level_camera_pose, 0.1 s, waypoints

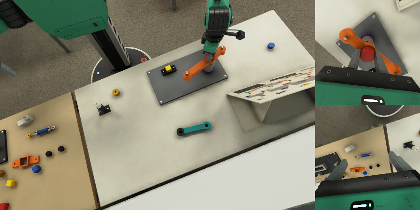R -699 571 350, 0 100 0, 97 0 23, 110. L 128 753 496, 0 100 0, -42 0 -91, 36. Camera 891, -13 93 34, 99 14 0
R325643337500600500597500523110 L532688374500600500458500409036

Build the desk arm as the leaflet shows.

L532689374500600500441500420026
